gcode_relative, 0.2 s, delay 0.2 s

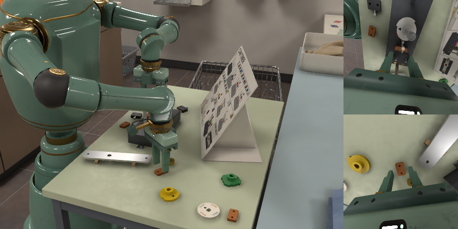R 515 -255 31, 0 0 -100, -77 64 0, 40. L 410 -37 131, 0 0 -100, 100 -6 0, 40. Base. Camera 814 -1149 662, -26 86 -44, 96 29 0

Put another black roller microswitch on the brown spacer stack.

T2 G91 G1 X-0.3 Y-0.2 Z-4.4 A0.0 B0.0 C0.0 S28.5
